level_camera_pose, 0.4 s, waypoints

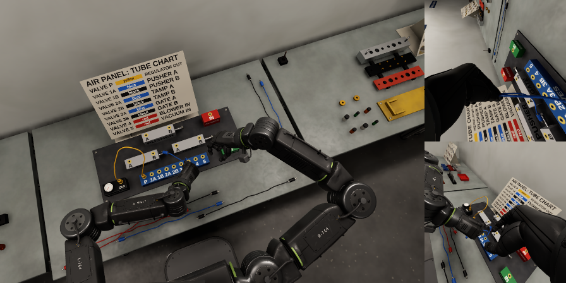R 7 840 262, -25 91 -35, -82 0 57, 14, tips 13 21 104, 13 58 105, 5 37 62, -8 34 55, -18 33 50. L -109 1011 268, -40 71 58, -82 0 -57, 0, tips 7 -37 105, 15 -34 102, 5 -39 52, -9 -36 47, -18 -35 43. Base. Camera 1220, -1 94 35, 100 1 0
R502710315475591465418500557014t500500500i500500500m500500500r500500500l500500500 L473753317460571558418500443000t500500500i500500500m500500500r500500500l500500500 B500500500

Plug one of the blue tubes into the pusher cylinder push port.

R501710316476590465418500557014i500500499r500500499 L473753318459571558418500443000t508477491i503512493r500501499 B500500501
